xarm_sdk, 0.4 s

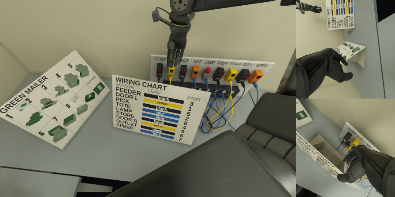R 437 -276 1203, -52 38 -76, 62 -45 -65, 40, tips 13 13 104, 17 65 105, 3 66 105, -10 66 102, -23 67 92. L 345 432 1093, 62 24 -74, -36 93 0, 14, tips 13 -21 104, 13 -58 105, 6 -37 62, -9 -33 56, -18 -33 50. Base. Head -26 54. Camera 119 -31 1532, 52 -25 -81, -43 -90 0
right.set_servo_cartesian([437.5, -275.9, 1203.0, -139.7, 0.0, 53.8])
right.set_gripper_position(426)
right.move_thumb(12.7, 12.5, 104.2)
right.move_index(17.3, 65.4, 105.3)
right.move_middle(3.1, 65.6, 105.0)
right.move_ring(-10.3, 66.0, 101.9)
right.move_little(-22.8, 67.4, 92.2)
left.set_servo_cartesian([344.8, 431.7, 1092.9, -179.7, 42.0, -158.7])
left.set_gripper_position(145)
left.move_thumb(12.6, -20.8, 104.2)
left.move_index(13.0, -57.7, 105.0)
left.move_middle(5.6, -36.7, 62.0)
left.move_ring(-8.6, -33.3, 56.0)
left.move_little(-17.8, -32.6, 49.6)
base.move(0.0, 0.0, 0.0)
head.move(-25.7, 54.5)

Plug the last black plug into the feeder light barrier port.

right.set_servo_cartesian([369.1, -350.6, 1246.6, -140.2, 0.3, 46.8])
right.set_gripper_position(430)
right.move_middle(3.1, 65.2, 105.0)
right.move_ring(-10.3, 66.1, 101.9)
right.move_little(-23.5, 66.6, 92.2)
left.set_servo_cartesian([344.4, 431.4, 1093.1, -179.7, 41.9, -158.7])
left.set_gripper_position(146)
left.move_thumb(11.9, -20.5, 103.9)
left.move_index(13.0, -57.5, 105.0)
left.move_middle(5.6, -36.8, 62.1)
left.move_little(-17.5, -32.5, 49.5)
base.move(0.0, 0.1, 0.0)
